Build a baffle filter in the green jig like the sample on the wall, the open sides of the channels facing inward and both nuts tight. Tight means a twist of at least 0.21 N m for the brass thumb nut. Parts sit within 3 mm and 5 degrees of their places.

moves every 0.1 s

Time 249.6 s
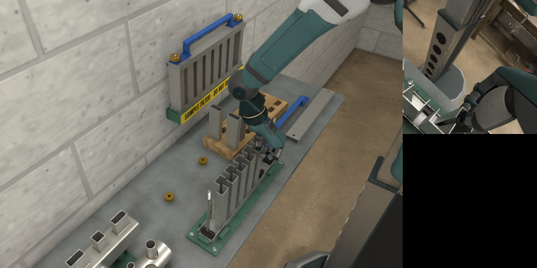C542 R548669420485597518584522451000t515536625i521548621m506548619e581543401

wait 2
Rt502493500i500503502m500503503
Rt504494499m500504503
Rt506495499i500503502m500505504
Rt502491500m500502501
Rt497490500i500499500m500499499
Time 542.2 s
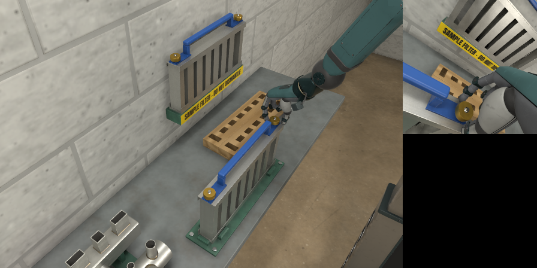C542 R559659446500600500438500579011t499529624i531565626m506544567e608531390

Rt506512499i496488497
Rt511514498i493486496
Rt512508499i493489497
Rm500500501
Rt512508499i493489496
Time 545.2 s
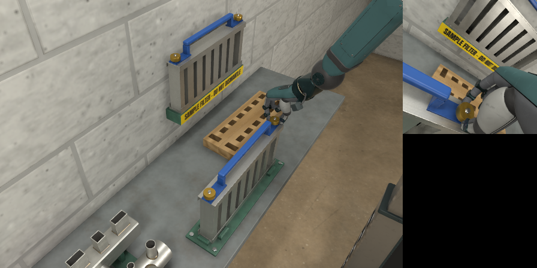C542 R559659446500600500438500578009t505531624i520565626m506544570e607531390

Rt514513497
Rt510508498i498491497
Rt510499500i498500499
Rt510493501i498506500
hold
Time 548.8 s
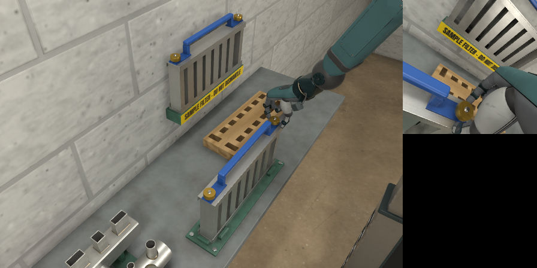C542 R559659446500600500438500579023t515521624i515573626m506544574e608531390

hold
hold
Rt500505500i500494500
hold
Ri500494500
Rt500504500i500494499
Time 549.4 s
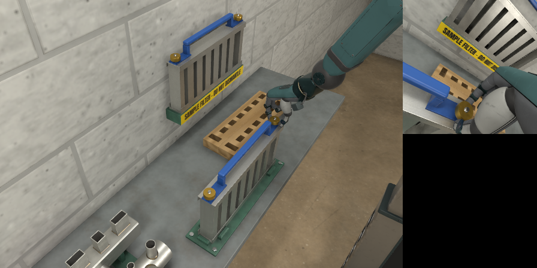C542 R559659446500600500438500579016t515525624i515568626m506544574e608531390

Ri500499499
Rt500499500i500498499
Rt500503499i501493499
Rt501508498i502488498m500500497
Rt501512497i502485496
Rm500500497
Rt501512497i502486496m500500497
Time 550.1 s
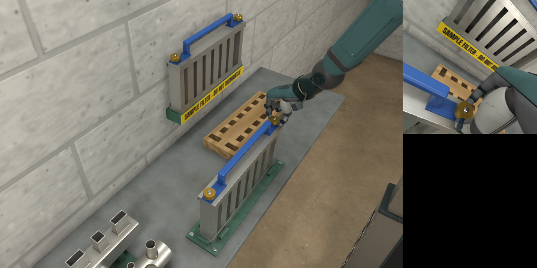C542 R559659446500600500438500579013t515527624i515565625m506544570e608531390

Rm500500497
Rm500500497
Rm500500497
hold
Rm500500497
R500499500
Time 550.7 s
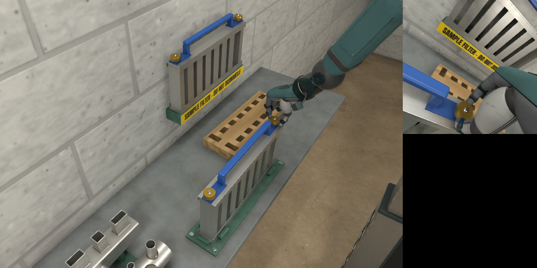C542 R559659446500600500438500579013t516527624i515565625m506544566e608531390

hold
Rm500501498
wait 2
Rt501519494i503479493m500500501
Rt502528490i505471488
Rt502529489i505470487
Rt503529489m500500499
hold
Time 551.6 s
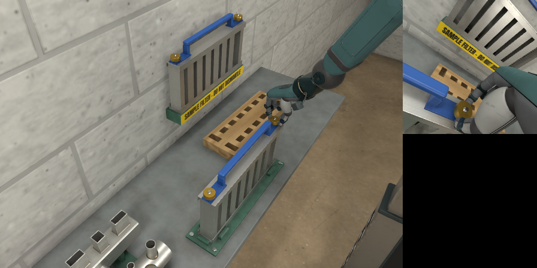C542 R559659446500600500438500579012t516528624i517565625m507545563e608531390

Ri504470487
hold
R499500499499503502500
R501500500496509505500
R502499501494513507500
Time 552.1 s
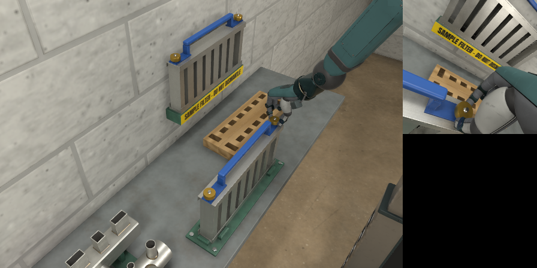C542 R559659446495600497445500584012t515528624i515564625m507545562e608531390

R502500501494515508500t502522493i504476491
R502500501494515508500t503517495i503482494
R503500501494515508500t505520494i504479493
R503500501494515508500t506523492i504476491
R503500501494515508500t507526491i504473489
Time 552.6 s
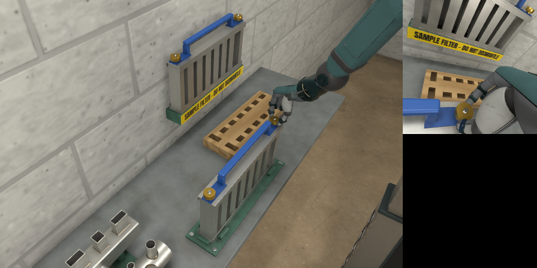C542 R559659446479597489469504595012t511528623i516564625m507545562e608531391

R503500501494515508500t509529489i505471487
R503501500494515508500
R503500500495512507500t511529489
Rt513529489i505472488
hold
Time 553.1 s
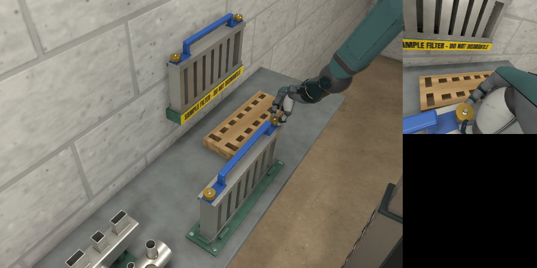C542 R559659446466593487486508599011t509529623i517564625m507545562e609531391

R502500500499501500500
Rt514529489
hold
Rt507515496i500485495
R500500500t499500500i499500500
Rt500498500i500502500
Rt501496500i501504500
Rt502490500i500509500m500499503
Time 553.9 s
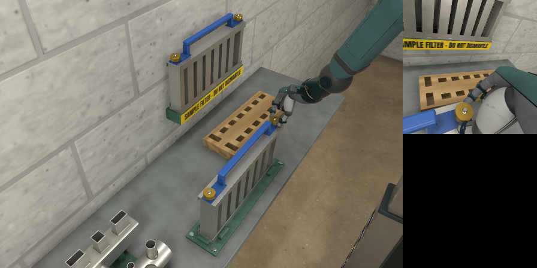C542 R559659446466593487486509599014t509526623i518566626m507545562e609531391

Rt504491501i498511500m500499507
Rt504494501i497506500m500498507
Rt504499501m500499507
Rm500500505
Ri499500500
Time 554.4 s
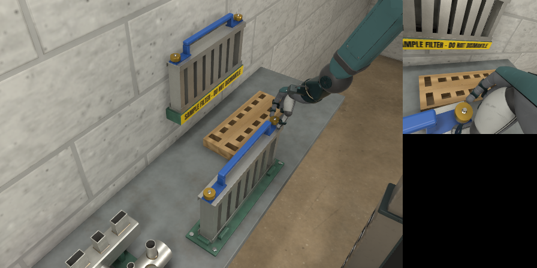C542 R560659446466593487487509599026t514518625i516575626m507543572e609531391

Rm500501502
hold
hold
R500500500502496497500
R499499499503491495500
R499499499505489493500
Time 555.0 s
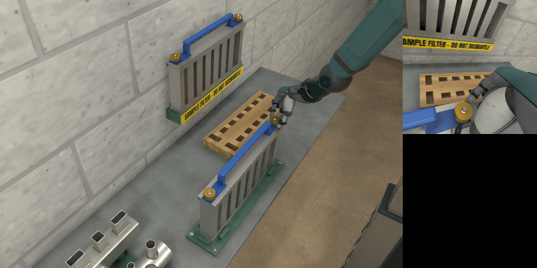C542 R560659446470595487481507598026t515518625i515575626m507544574e609531391

R498499499505487493500
R498499499506487493500
R498499499506486493500
R498500499506486492500
R498500499505486492500
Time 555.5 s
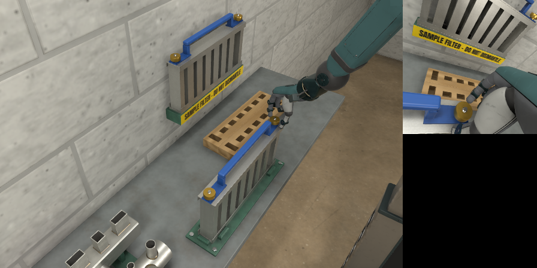C542 R559659446486599492459501591026t515518625i515575626m507544574e608531391

R498500498505487492500
R498499498505487493500
R499499499505488494500
R499500499505490495500
R499500499503494497500
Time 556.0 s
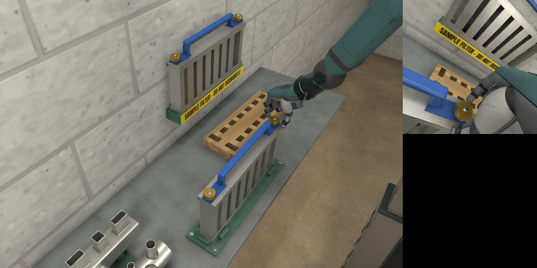C542 R559659446499600500440500580026t515518625i515575626m507544574e608531390

hold
hold
R500500500
Rt501507500i500494500
Rt500513500i500488500
Rt500512500i500487500
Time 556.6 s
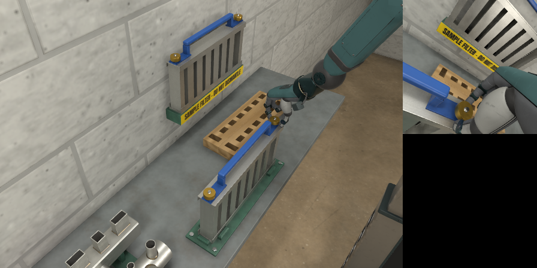C542 R559659446500600500438500579014t515527625i515568626m507544574e608531390

Rt500509500i500490500
Rt501506497i502492497m500500499
Rt502518493i504481492m500500497
Rt503528488i505471487
Rm500500497
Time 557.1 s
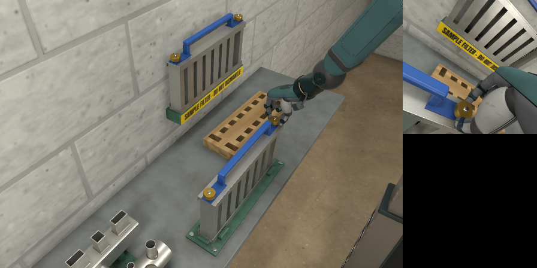C542 R560659446500600500439500579011t516529624i519566625m507544571e608531390

Rt503528489i503470488m500500497
Rm500500497
Rt506526490m500500497
hold
Rt508526490i505472488m500500497
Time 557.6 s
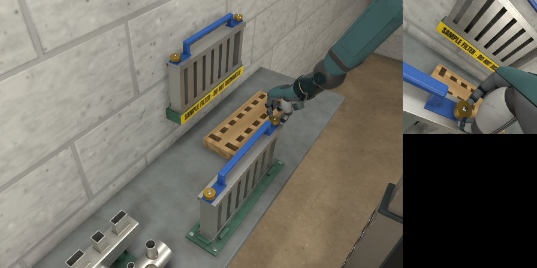C542 R560659446500600500438500579009t512531623i515565625m507544567e608531390

R499499498499500500500
R500499498497506503500m500500497
R499500498495511506500
R499500498494514508500
R499500498494515508500t508526490i500471487m500501499
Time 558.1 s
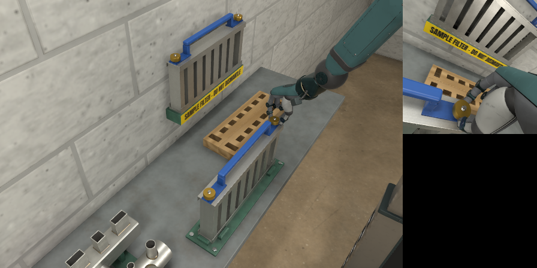C542 R560659447491599494452501588008t512531623i521565625m507544564e608531390

R499500498494515509500
R500500498494515509500t511526490
R501500499493515508500
R501500499493515508500t516526490i503472488
R501500499494515509500
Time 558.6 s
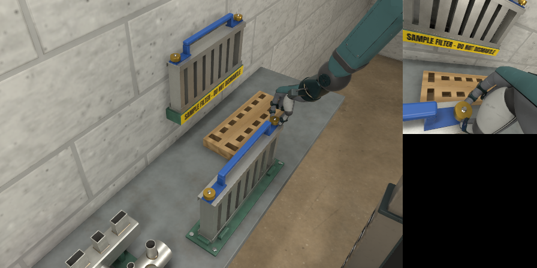C542 R560659446474596487476506597008t508532622i518565625m507545563e609531391

R501500499495514508500
R500500499496509505500t518525490i502471487
R500500499498504502500
Rt519525490i502472488
Rt520526489i505474489
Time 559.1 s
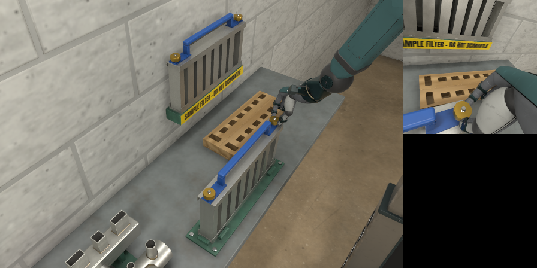C542 R560659446467593487486509599008t510532623i518565625m507545563e609531391

R499500499500500500500
Ri500469486
Rt513523491i496467485
hold
Rt516524490i504472489
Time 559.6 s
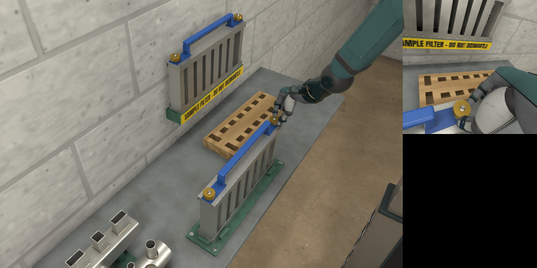C542 R560659446467593487485508599009t513532623i515565625m507545563e609531391

Rt517526489i505474490
hold
Rt512522491i503476491
Rt504508497i498487496
Rt497498500i498499500
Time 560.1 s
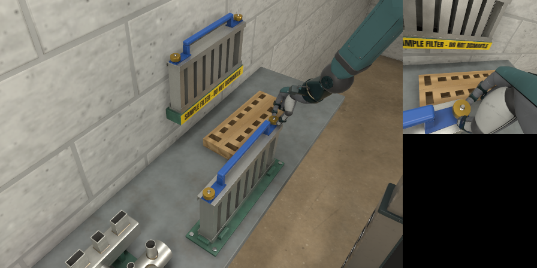C542 R560659446467593487485508599009t512532623i516567625m507545563e609531391

Rt500497500i499502500
Rt502495501i500504500
Rt503487501i499509500m500499504
Rt504486501i500510500m500498507
Rt502492500i500504500m500498507
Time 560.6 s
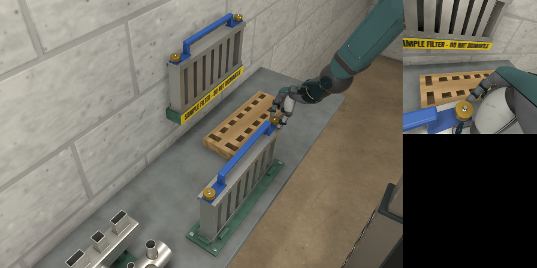C542 R560659446467593487485509599028t515518624i515577626m507543568e609531391

Rt501498500i500499500m499500506
Rt500501500m499501504
Rm500501503
hold
Rm500500501
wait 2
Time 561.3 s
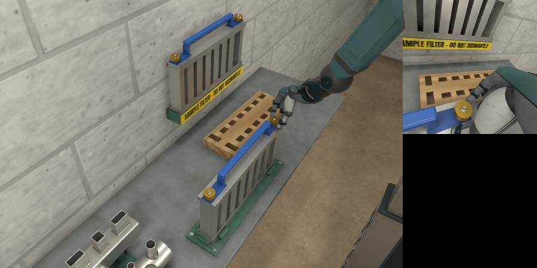C542 R560659446467593487486509599027t515518624i515575626m506544574e609531391

R500500500501497498500
R499499500503493496500
R498499500505489494500
R498499500505487493500
R498500500505486492500
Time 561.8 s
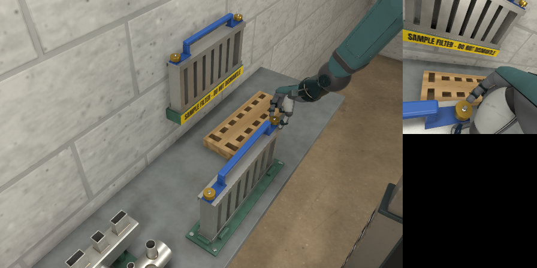C542 R560659446478597489470504595027t515518624i515575626m506544574e609531391

R498500500506486492500
R498500499506486493500
R498499499506487493500
R498499499505487492500
R498500499505487492500
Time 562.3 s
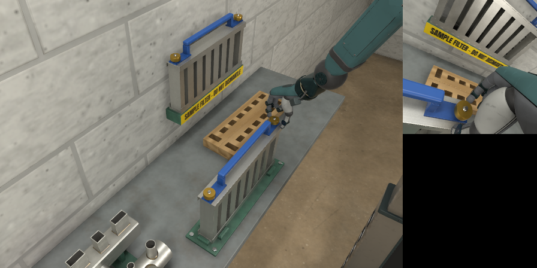C542 R559659446494600495448501585027t515518624i515575626m506544574e608531390

R498500499505488493500
R498500499505490495500
R499500499503494497500
hold
hold
hold
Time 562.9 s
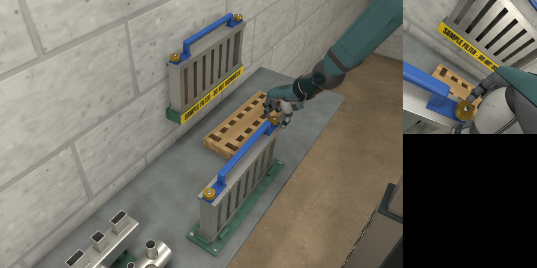C542 R559659446500600500438500579027t515518624i515575626m506544574e608531390

Rt500512500i500488500
Ri500487500
Rt500511500i500486500
R500500500t500505500i500496499
Rt501509497i502486495m500500499
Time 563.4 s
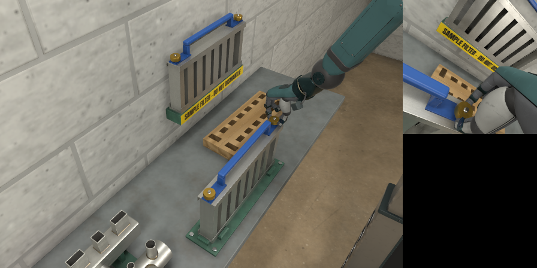C542 R559659446500600500438500579013t515528625i515568627m506544574e608531390

Rt502520492i504475490m500500497
Rt503525490i505470488
Rt504527489i506469487m500500497
Rm500500497
Rm500500497
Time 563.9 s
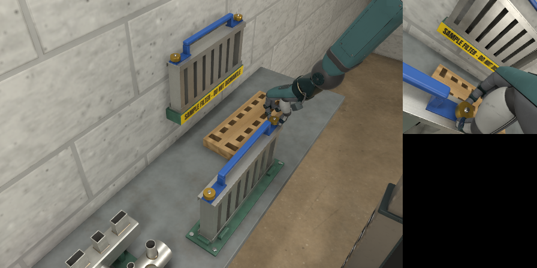C542 R559659446500600500438500579010t514529623i516566625m506544570e607531390

Rm500500497
hold
Rt507527490m500500497
R503499500498504502500
R504499501496509505500m500500497
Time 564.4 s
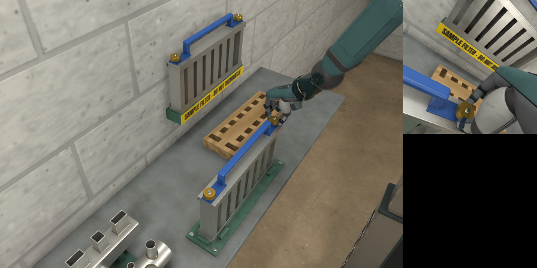C542 R558659446498600499441500580011t512529623i515565625m506544565e607531390

R504499501494513507500
R505499501494515508500
R505499502493516509500m500501499
R506499502493516509500t511527490
R506500502493516508500
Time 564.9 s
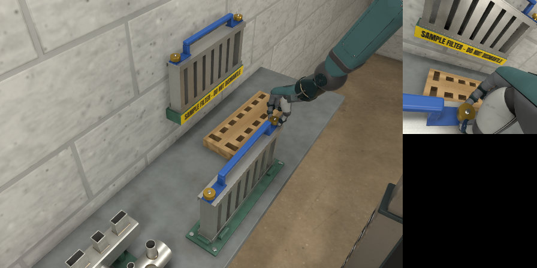C542 R558659446483598490463503593011t508529623i515565625m506545563e608531391

R506500502493516508500t514527490i505471488
R507500502494516509500
R507500502494516509500t516527490
R505500501495513507500
Rt518527490i502470487
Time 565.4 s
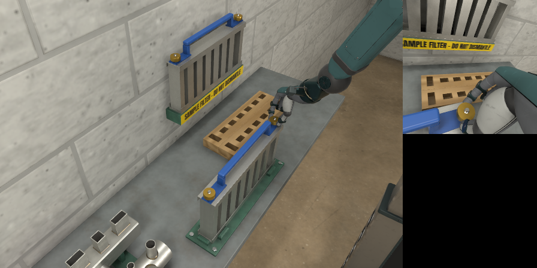C542 R559659446467593487485508598010t507530623i519565626m506545563e609531391

R504500501498503501500
R504500501499502500500t519527489
Rt520528489i504471488
R500500499500500500500
hold
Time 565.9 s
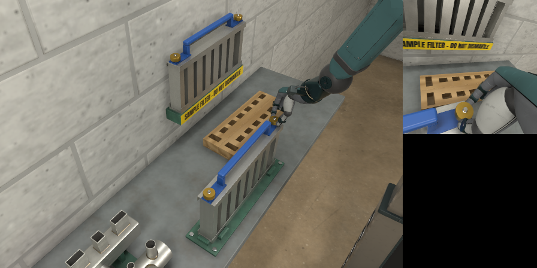C542 R559659446467593487485508598011t510530623i515566626m506545563e609531391

hold
hold
Rt511517495i503482494
Rt502503499i500497499
Rt500498500i500502500
Rt501496500i500504500
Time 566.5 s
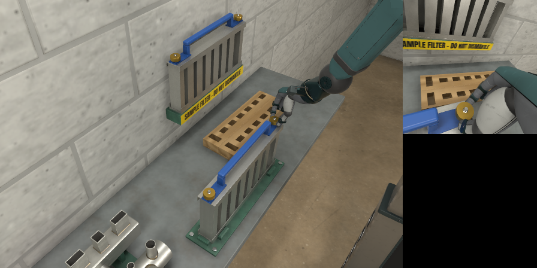C542 R559659446467593487485508598013t509528623i515568626m506545563e609531391

Rt502492501i500507500m500500502
Rt505489501i501509500m500499506
Rt504492501i500506500m500500506
Rt503497501i500501500m500500506
Rm500500505
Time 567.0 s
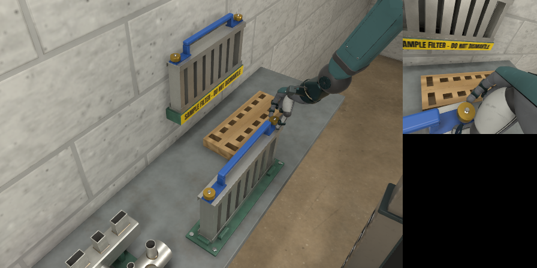C542 R559659446467593487485509598028t514517624i515577626m506544570e608531391

Rt501501500m500499504
hold
Rm500500502
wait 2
R502491500500501500500t500491500i500509500
R504481500500500499500
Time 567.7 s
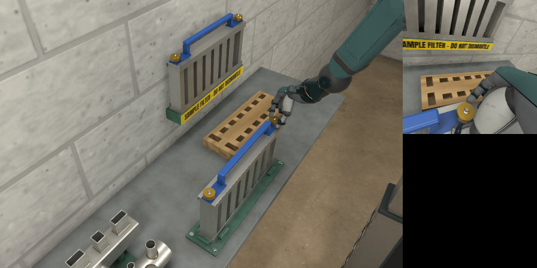C542 R559658446466593487485509599029t515517624i515577626m506544574e609531390

R506472497501496497500
R507468492503492495500
R508470489505489494500
R508473488506487493500
R508475487505486492500
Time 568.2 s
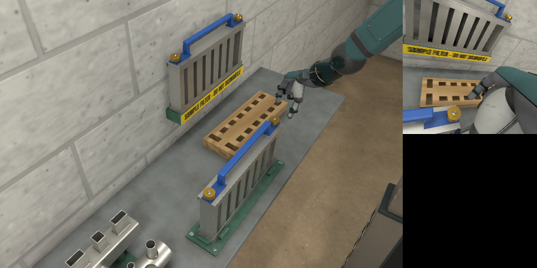C542 R563643442476597489472504596039t515510624i515584626m506544574e618522378

R508476487505486491500
R508476486505486491500
R508476486506486492500
R508478487506486492500
R507480488505487493500
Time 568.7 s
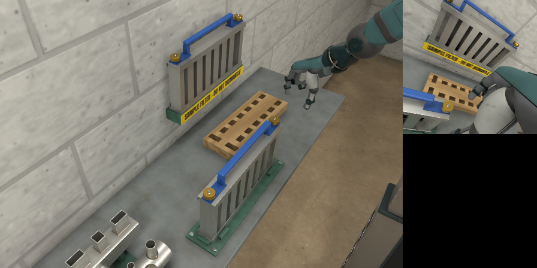C542 R568631436493600496449500586039t515510624i515584626m506544574e627517365

R505483490504490494500
R504487492503492496500
R503492496501496497500
R501497499
hold
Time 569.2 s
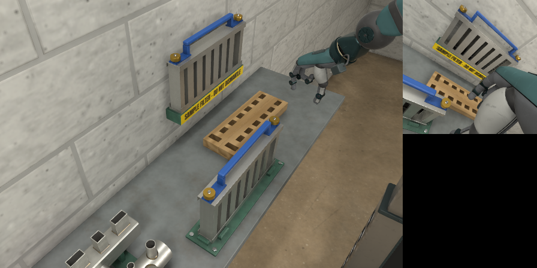C542 R571625433500600500439500579039t515510624i515584626m506544574e632515359

R499501500500500500500
hold
hold
hold
hold
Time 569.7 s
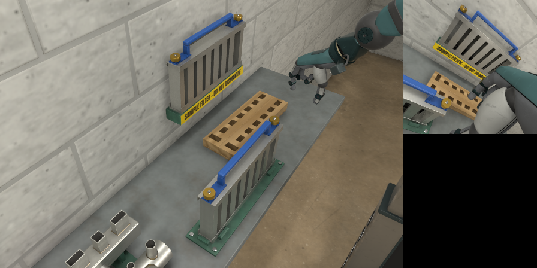C542 R571626433500600500439500579039t515510624i515584626m506544574e632515359

hold
hold
hold
hold
hold
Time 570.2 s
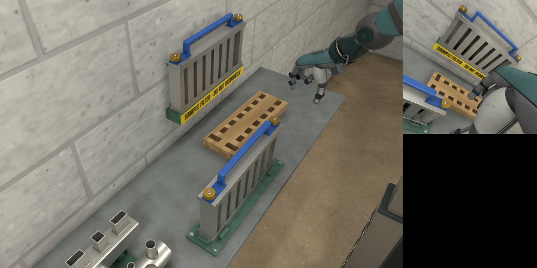C542 R571626433500600500439500579039t515510624i515584626m506544574e632515359

done
